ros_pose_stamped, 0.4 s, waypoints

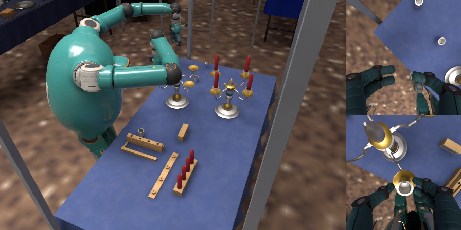R 348 9 987, 0 0 -100, -11 -99 0, 37, tips 0 -27 145, 12 27 147, -12 27 147. L 545 389 966, 0 0 -100, 12 -99 0, 30, tips 0 24 129, 12 -23 130, -12 -23 130. Base. Camera 98 -1309 1883, 18 73 -66, 97 -25 -2
right_pose: {position: {x: 0.3482, y: 0.0092, z: 0.9867}, orientation: {x: 0.999, y: -0.053, z: -0.001, w: 0.001}}
right_gripper: {position: 0.0371}
right_thumb: {thumb_x: 0.0000, thumb_y: -0.0274, thumb_z: 0.1453}
right_index: {index_x: 0.0115, index_y: 0.0269, index_z: 0.1470}
right_middle: {middle_x: -0.0115, middle_y: 0.0268, middle_z: 0.1469}
left_pose: {position: {x: 0.5453, y: 0.3888, z: 0.9663}, orientation: {x: 0.998, y: 0.063, z: 0.001, w: 0.002}}
left_gripper: {position: 0.0304}
left_thumb: {thumb_x: 0.0000, thumb_y: 0.0244, thumb_z: 0.1295}
left_index: {index_x: 0.0115, index_y: -0.0229, index_z: 0.1304}
left_middle: {middle_x: -0.0115, middle_y: -0.0233, middle_z: 0.1305}
base: {forward: 0.0000, left: 0.0000, turn_left: 0.000}

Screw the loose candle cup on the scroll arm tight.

right_pose: {position: {x: 0.3459, y: 0.0078, z: 0.9865}, orientation: {x: 0.923, y: 0.384, z: 0.000, w: 0.002}}
right_gripper: {position: 0.0373}
right_thumb: {thumb_x: 0.0000, thumb_y: -0.0271, thumb_z: 0.1452}
right_index: {index_x: 0.0115, index_y: 0.0269, index_z: 0.1469}
right_middle: {middle_x: -0.0115, middle_y: 0.0272, middle_z: 0.1469}
left_pose: {position: {x: 0.5453, y: 0.3889, z: 0.9662}, orientation: {x: 0.998, y: 0.063, z: 0.001, w: 0.002}}
left_gripper: {position: 0.0303}
left_thumb: {thumb_x: 0.0000, thumb_y: 0.0242, thumb_z: 0.1294}
left_index: {index_x: 0.0115, index_y: -0.0226, index_z: 0.1303}
left_middle: {middle_x: -0.0115, middle_y: -0.0230, middle_z: 0.1304}
base: {forward: 0.0002, left: 0.0002, turn_left: 0.000}
